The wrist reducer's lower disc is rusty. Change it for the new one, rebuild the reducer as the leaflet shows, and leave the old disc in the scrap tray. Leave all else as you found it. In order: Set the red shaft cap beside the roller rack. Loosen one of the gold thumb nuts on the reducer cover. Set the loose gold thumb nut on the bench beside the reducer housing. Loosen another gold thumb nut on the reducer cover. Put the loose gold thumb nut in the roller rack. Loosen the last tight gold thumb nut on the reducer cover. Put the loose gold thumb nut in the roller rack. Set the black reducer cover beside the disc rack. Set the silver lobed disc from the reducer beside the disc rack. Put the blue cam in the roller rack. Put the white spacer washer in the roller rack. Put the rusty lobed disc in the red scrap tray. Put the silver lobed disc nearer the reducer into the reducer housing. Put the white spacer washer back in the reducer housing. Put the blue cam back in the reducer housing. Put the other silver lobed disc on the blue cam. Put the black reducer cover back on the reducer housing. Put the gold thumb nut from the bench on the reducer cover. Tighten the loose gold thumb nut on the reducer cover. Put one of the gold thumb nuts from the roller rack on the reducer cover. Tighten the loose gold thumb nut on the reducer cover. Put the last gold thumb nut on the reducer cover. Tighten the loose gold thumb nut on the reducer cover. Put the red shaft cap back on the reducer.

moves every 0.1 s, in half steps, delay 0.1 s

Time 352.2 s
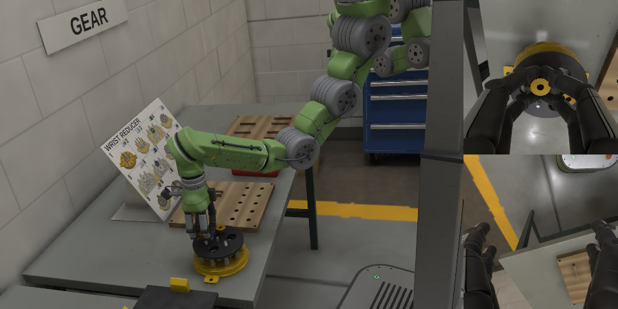C526 R591655701500600500444500417126t518426647i518574647m482574647r482426647e622621636 L457673487499600500521500598000t519505646i518493647m482494646r482507646e524635518

L502506501
L504506501
L502506501m500510496
L502508501
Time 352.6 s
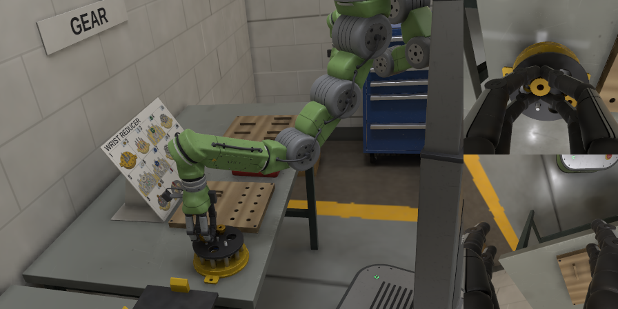C526 R591655701500600500444500417126t518426647i518574647m482574647r482426647e622621636 L457675487500600500521500598000t519505646i518493647m482493646r482507646e524635518

Lt499491496m500511495r500489495
L502498501t500490495i500516492m500513494r500486494
hold
hold
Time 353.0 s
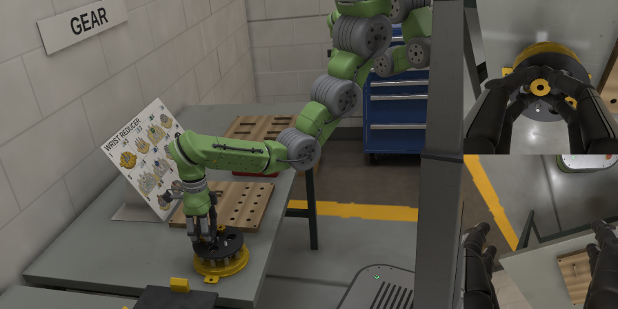C526 R591655701500600500444500417126t518426647i518574647m482574647r482426647e622621636 L457675487499600500521500598000t519505646i518493647m482494646r482506646e524635518

hold
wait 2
L502496501500548500500t499489495i500517492m500515493r500485493
L502492501500596500500
L502492501500612500500
